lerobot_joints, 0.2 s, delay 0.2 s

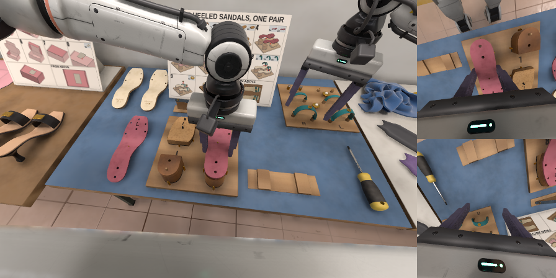R joints 90 48 -79 91 -90 101 -107, 501 -270 128, 0 0 -100, 50 87 0, 98. L joints 109 10 -106 103 106 -75 80, 373 -11 86, 0 0 -100, 14 99 0, 58. Torso joints 353. Head 3 55. Camera 142 3 461, 57 3 -82, 5 -100 0
{"right_j1.pos": 89.8, "right_j2.pos": 47.8, "right_j3.pos": -78.9, "right_j4.pos": 91.2, "right_j5.pos": -90.0, "right_j6.pos": 101.0, "right_j7.pos": -106.8, "right_grip.pos": 76, "left_j1.pos": 108.6, "left_j2.pos": 10.4, "left_j3.pos": -105.8, "left_j4.pos": 103.3, "left_j5.pos": 105.5, "left_j6.pos": -74.6, "left_j7.pos": 79.9, "left_grip.pos": 45, "t1.pos": 352.5, "pan.pos": 2.8, "tilt.pos": 54.9}

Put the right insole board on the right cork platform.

{"right_j1.pos": 89.7, "right_j2.pos": 47.8, "right_j3.pos": -78.8, "right_j4.pos": 91.2, "right_j5.pos": -90.0, "right_j6.pos": 101.0, "right_j7.pos": -106.8, "right_grip.pos": 76, "left_j1.pos": 108.4, "left_j2.pos": 10.5, "left_j3.pos": -105.9, "left_j4.pos": 103.0, "left_j5.pos": 105.2, "left_j6.pos": -74.6, "left_j7.pos": 79.1, "left_grip.pos": 41, "t1.pos": 352.5, "pan.pos": 2.8, "tilt.pos": 54.9}
